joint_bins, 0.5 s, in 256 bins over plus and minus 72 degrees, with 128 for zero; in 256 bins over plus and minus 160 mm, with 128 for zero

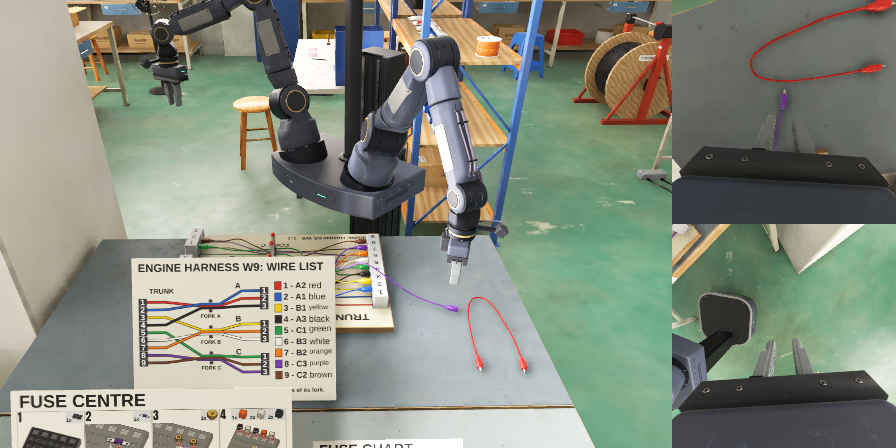R joints 16 2 -26 94 -14 71 -54, 304 -504 331, 0 0 -100, 26 -97 0, 23. L joints 48 24 -22 105 2 33 47, 216 565 110, 0 0 -100, 90 44 0, 23. Torso joints 588. Base. Camera 1145 1047 878, -62 -59 -52, -69 72 0

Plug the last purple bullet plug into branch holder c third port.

128 128 128 128 128 128 128 54 131 134 130 127 130 123 124 54 128 128 128 128
